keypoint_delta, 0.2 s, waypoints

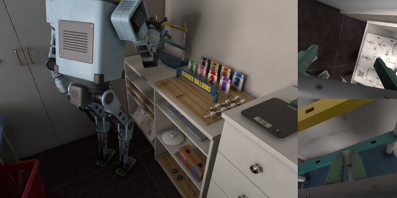R 149 440 1577, 68 59 42, 46 10 -88, 15. L -533 994 1411, 45 80 39, 72 -58 37, 110. Base. Camera 1435, -1 55 84, 100 3 0

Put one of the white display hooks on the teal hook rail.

R477492572492519482480513510 L501500500 B500500500
